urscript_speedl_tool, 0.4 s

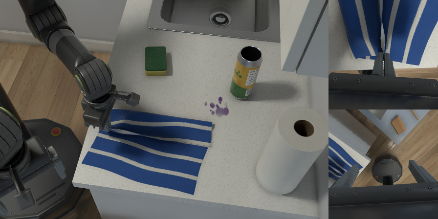R -250 683 277, 0 100 0, -80 0 -59, 110. L -157 874 535, 0 100 0, -27 0 -96, 2. Camera 1826, 0 83 56, 100 0 0

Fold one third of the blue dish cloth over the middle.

speedl(in_tool([-0.002, 0.000, -0.001, 0.00, 0.00, 0.00]), a=5) # right
rq_move(0) # right
speedl(in_tool([-0.038, -0.016, 0.032, 0.01, 0.00, 0.00]), a=5) # left
rq_move(176) # left
